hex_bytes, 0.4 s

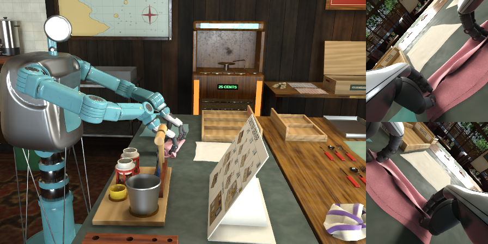R -70 587 1490, -1 100 -2, 100 1 -6, 7, tips 16 39 121, 21 59 123, 5 62 123. L -36 586 1665, 1 100 1, -98 1 20, 13, tips 16 -36 121, 20 -58 123, 4 -71 124. Base. Camera 601, 0 28 96, 100 -1 0

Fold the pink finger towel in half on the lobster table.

807800803800800800DBF7F67C581A80282E81A7F380E80B807805805800800800EC07FA80380980280680C8018217FE800800800
